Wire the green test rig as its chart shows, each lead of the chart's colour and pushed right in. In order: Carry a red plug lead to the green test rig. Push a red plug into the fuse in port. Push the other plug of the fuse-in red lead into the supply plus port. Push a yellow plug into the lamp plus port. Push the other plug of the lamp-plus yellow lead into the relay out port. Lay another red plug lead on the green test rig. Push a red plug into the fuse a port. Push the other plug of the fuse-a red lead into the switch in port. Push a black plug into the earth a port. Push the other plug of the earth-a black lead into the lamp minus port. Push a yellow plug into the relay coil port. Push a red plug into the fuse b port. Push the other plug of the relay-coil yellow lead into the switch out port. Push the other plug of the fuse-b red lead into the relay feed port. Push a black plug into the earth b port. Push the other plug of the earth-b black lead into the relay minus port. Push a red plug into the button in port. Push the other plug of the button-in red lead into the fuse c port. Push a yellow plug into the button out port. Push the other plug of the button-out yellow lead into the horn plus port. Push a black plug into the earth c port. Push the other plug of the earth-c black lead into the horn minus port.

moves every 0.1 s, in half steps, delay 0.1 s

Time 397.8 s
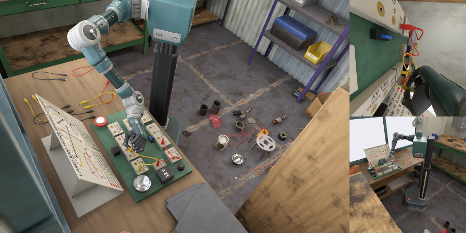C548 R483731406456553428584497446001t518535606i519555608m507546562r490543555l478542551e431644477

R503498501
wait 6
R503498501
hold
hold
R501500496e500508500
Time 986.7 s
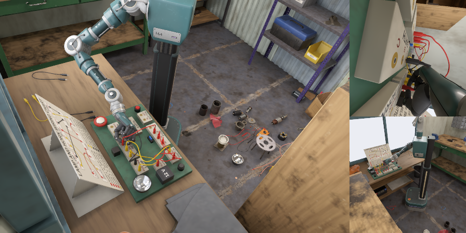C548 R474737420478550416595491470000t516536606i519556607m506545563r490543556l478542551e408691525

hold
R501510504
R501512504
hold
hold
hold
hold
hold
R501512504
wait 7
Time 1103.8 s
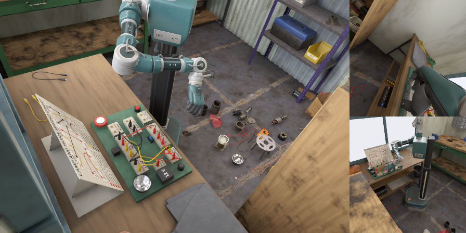C548 R549719459471595488540500408009t517530606i518564608m506544575r490540566l478539559e472662469

R511512502499504498500e510526509
hold
hold
hold
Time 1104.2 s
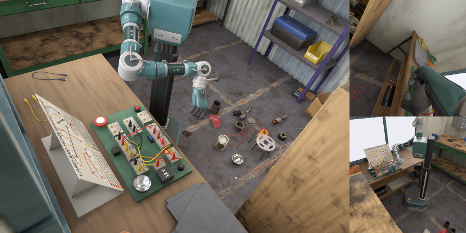C548 R553723460471595490535500406009t517530606i518564608m506544575r490540566l478539559e476670472

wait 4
R499500503
hold
R499500503
hold
hold
B500501503
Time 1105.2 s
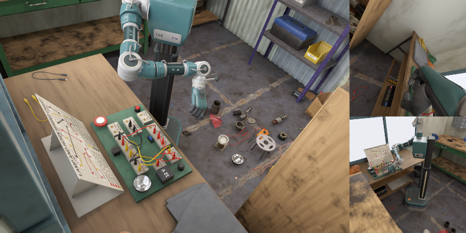C548 R552723460471595489536500407009t517530606i518564608m506544575r490540566l478539559e475669472

B501504510
B502509522
B503514534
B503519546
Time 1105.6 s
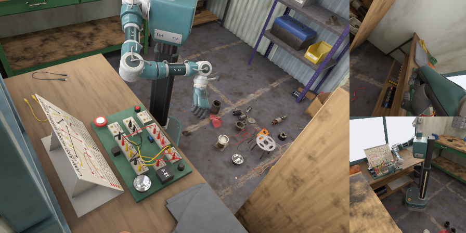C548 R556723460472595488538500408009t517530606i518564608m506544575r490540566l478539559e479670470

B504523555
B504526564
B505528571
B505531577
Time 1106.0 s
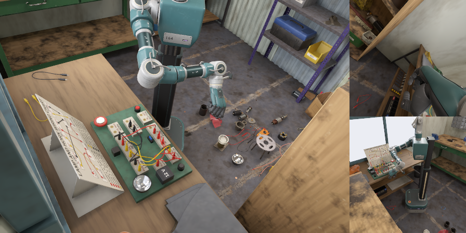C548 R579723465474595484552500414009t517530606i518564608m506544575r490540566l478539559e501670463

B505533580
B505534582
B504533583
B504533582
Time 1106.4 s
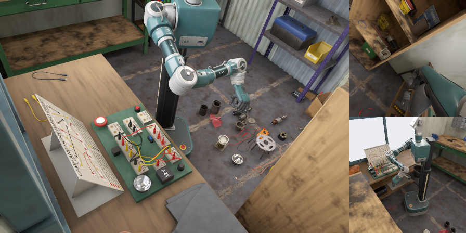C548 R611723477478595479570500428009t517530606i518564608m506544575r490540566l478539559e536669459

B504531578
B505529572
B505526566
B504524558
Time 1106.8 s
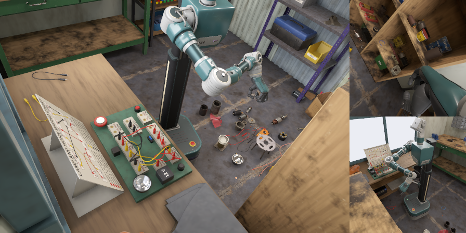C548 R640723498483595474584500446009t517530606i518564608m506544575r490540566l478539559e570669462

B503520549
B503515538
B502510526
B501505514
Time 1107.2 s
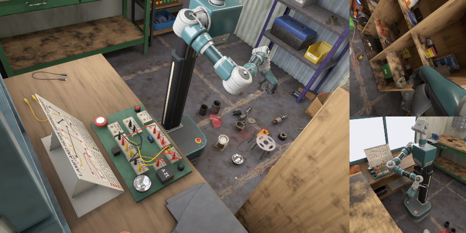C548 R656723515487595472591500459009t517530606i518564608m506544575r490540566l478539559e594669469

hold
hold
hold
hold
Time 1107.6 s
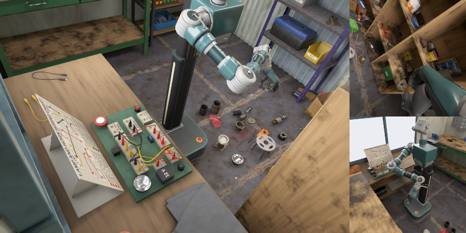C548 R657723516488595472592500461009t517530606i518564608m506544575r490540566l478539559e595669470

hold
hold
R498502501
R498508501e500510500
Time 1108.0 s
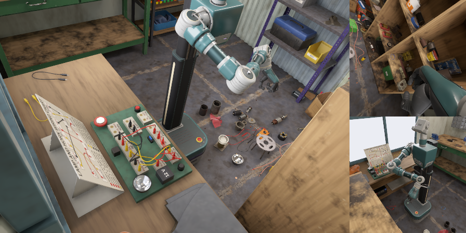C548 R657723516488595472592500461009t517530606i518564608m506544575r490540566l478539559e595670470

R499516503e500518500
R499524503e500524500
R499528503e500530500
R498536501e499538498
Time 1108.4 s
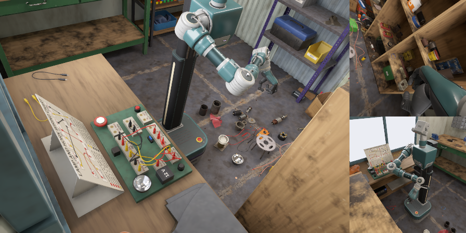C548 R657727516488595472592500461009t517530606i518564608m506544575r490540566l478539559e595673470

R500542500e499544498
R500548500e500546500
R499552503e498550501
R499556503e498550501
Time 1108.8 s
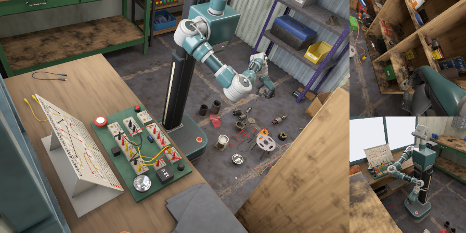C548 R657736516488595472592500461009t517530606i518564608m506544575r490540566l478539559e595681470

R499550503e498548501
R498542501e500544500
R499542503e499544498
R500546500e499546498
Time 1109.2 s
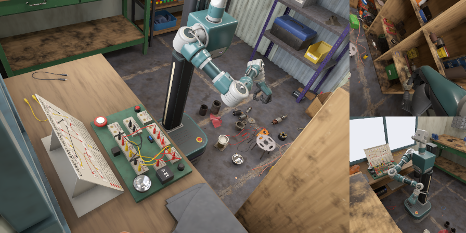C548 R657746516488595472592500461009t517530606i518564608m506544575r490540566l478539559e595691470

R501548502e500548500
R498548501e500548500
R499548503e500548500
R498548501e498548501
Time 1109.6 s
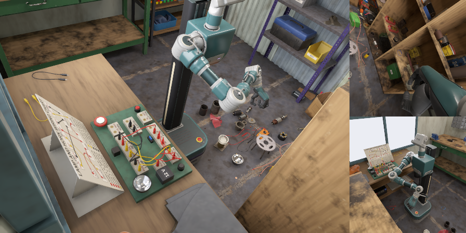C548 R657756516488595472592500461009t517530606i518564608m506544575r490540566l478539559e595701470

R499540503e500542500
R498542501e499542498
R501542502e499544498
R500542500e500544500
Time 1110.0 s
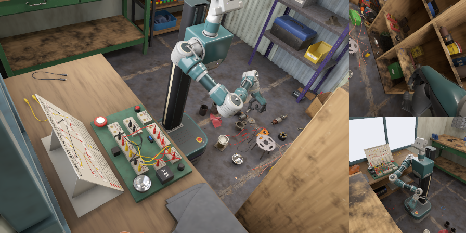C548 R657766516488595472592500461009t517530606i518564608m506544575r490540566l478539559e595710470

R501544502e500544500
R498544501e500544500
R498544501e499546498
R498544501e499546498
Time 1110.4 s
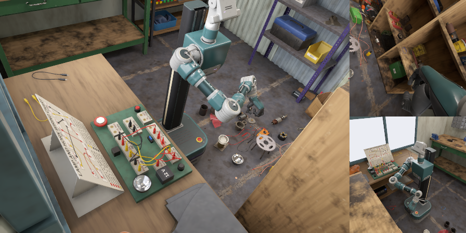C548 R657776516488595472592500461009t517530606i518564608m506544575r490540566l478539559e595721470

R499548503e500548500
R499548503e500548500
R501548502e498548501
R500540500e500542500
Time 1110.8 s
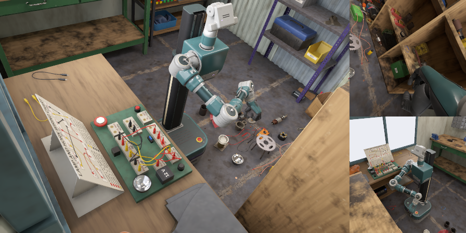C548 R657784516488595472592500461009t517530606i518564608m506544575r490540566l478539559e595729470

R498540501e499542498
R498544501e499544498
R498546501e498548501
R500542500e500544500
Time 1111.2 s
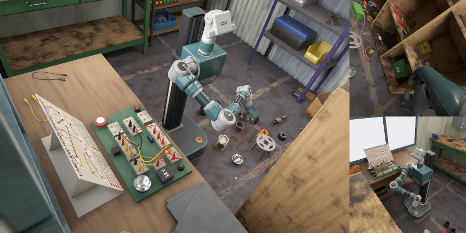C548 R657793516488595472592500461009t517530606i518564608m506544575r490540566l478539559e595738470

R501544502e500544500
R501544502e500544500
R499542503e500542500
R498540501e499542498
